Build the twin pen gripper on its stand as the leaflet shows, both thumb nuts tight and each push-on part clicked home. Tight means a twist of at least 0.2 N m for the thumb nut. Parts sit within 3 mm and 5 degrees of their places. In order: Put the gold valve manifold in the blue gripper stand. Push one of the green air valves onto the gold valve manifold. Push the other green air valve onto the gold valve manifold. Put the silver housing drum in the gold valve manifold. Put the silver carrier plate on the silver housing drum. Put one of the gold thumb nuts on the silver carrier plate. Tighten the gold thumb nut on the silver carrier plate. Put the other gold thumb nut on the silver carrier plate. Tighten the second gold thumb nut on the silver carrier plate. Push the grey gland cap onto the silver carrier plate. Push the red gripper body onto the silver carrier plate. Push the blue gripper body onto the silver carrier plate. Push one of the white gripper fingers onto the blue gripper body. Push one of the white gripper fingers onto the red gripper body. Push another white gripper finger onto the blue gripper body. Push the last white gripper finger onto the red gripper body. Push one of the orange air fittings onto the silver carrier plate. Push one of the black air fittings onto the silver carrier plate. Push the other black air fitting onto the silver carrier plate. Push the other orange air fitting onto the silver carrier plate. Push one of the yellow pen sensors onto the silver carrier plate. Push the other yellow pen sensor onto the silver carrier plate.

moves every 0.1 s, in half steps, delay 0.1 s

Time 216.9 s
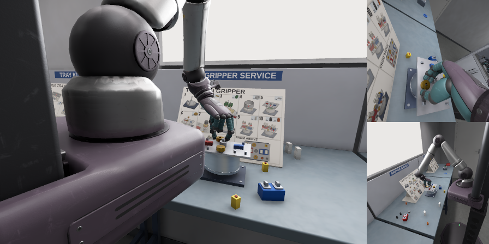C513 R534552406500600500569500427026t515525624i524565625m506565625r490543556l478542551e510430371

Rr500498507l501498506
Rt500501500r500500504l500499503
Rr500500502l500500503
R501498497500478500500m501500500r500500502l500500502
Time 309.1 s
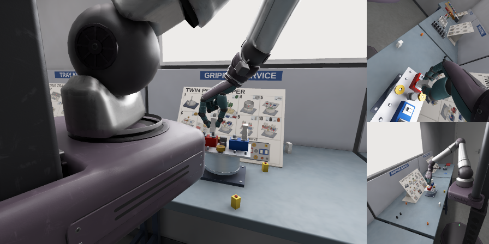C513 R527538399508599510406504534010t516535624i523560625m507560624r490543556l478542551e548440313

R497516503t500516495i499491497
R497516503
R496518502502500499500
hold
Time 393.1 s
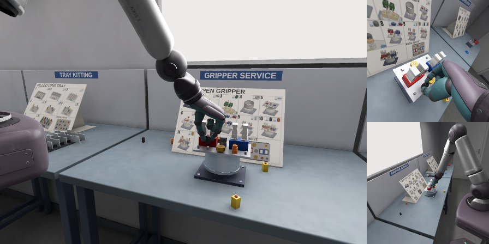C513 R522547389497598517599500514004t515533624i516559625m507546563r490543556l478542551e456422351

R499512498
R499510498
R499508498
R499504498
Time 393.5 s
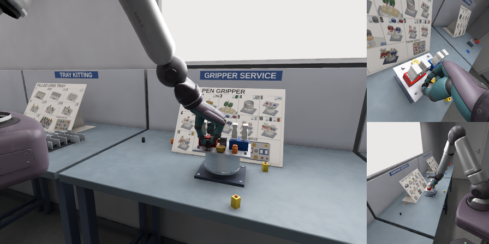C513 R522550389497598517599500514004t515533624i516559625m507546563r490543556l478542551e459423350

hold
hold
R499500498t502513496i502486495
R499502498i502487495
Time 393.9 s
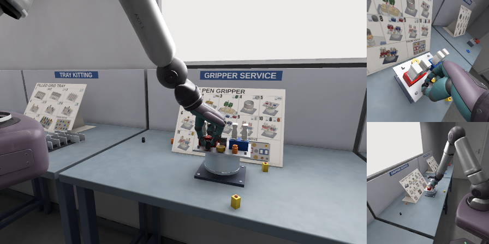C513 R522551389498598517599500514004t515533624i516559625m507546563r490542556l478542551e459424350

R499504498t501504499i501496499
Rt500499500i500501500
Rt500497500i500503500
R497496499
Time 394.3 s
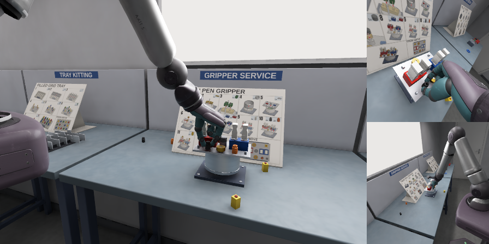C513 R522551389497598517599500514005t516533624i516560625m507546563r490542556l478542551e460424350

R497482497t500498500i500502500
R497468497t500505500i500496500m499498512r500498510l501497509
R497468497t500505500
R499478498i500495500
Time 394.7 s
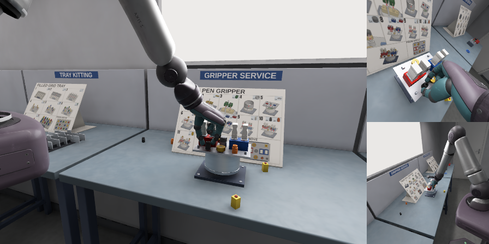C513 R522550389497598517599500514009t515530624i516562625m507545563r490542556l478542551e458423350

R499492498t499504500i500495500
R501500497i500495500
Rt500504500i501495500
R499504498t500504500i500495500
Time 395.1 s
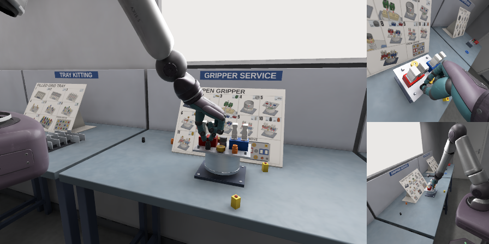C513 R522547389497598517599500514000t515537624i516555626m506543574r490541566l479539560e455421351

R499506498t500504500
R499508498t500504500
R499510498t501505498i501494498
R497514499t501512496i502488496m501500497r500500498l500500498
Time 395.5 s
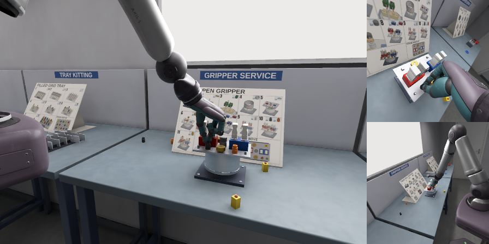C513 R522547389498598517599500514000t515539625i517551625m506544574r490541566l479539560e456422350

R497518499i502490496r500500497
R497522497t502524490i504478489m500500497l501500497
R495526498m500500497r500500497
R495530498m500500497r500500497l501501497
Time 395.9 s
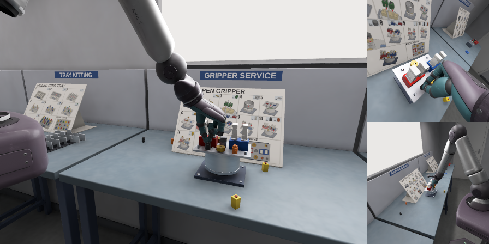C513 R522548389498598518599499514000t515540624i517549625m506544572r490540563l479539558e457422350

Rt502522491m500500497
Rm500500497r500500497l500500498
R496520500m500500497l500500498
R496510500
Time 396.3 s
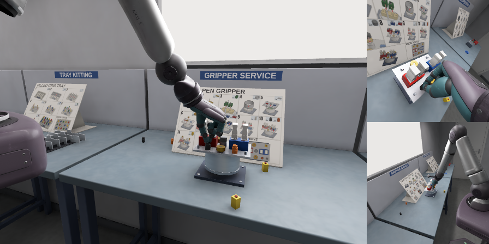C513 R522548389499598518599499513000t515541624i518550625m506544568r490540560l479540555e458423350

R496500500t501514495i502486494m500500501r500500501l501500500
R496492500t500500499i499502499m500500505r500500503l500499504
R496490500t500490500i498513500m500499507r500500504
Rt500489500i498513500m500500506
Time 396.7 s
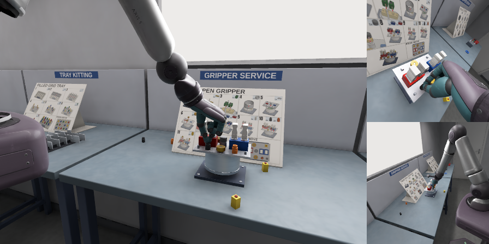C513 R522548389498598517599500514000t515541624i517551625m506544568r490540560l479539555e456422350

Rm500500502r500500502l500500502
R498500496m500501502r500500502l500500502
R498518496m500500501r500500502
R499534498r500500502
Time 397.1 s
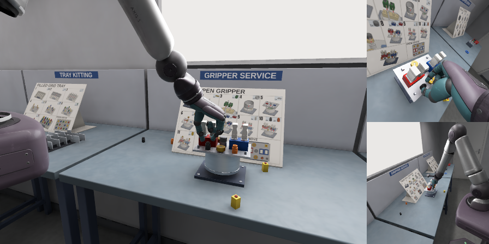C513 R522547389497598517599500514008t515530624i515563625m506543573r490540564l479539558e455422351

R499532498
R500518500
hold
hold
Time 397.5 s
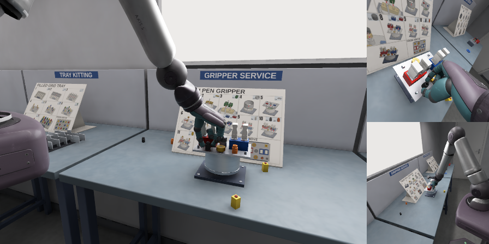C513 R522552389497599517599500514009t515530624i515564625m506543574r490540566l479539559e460424350

hold
Rt500504500i500496500
hold
R499500498t500504500i500495500
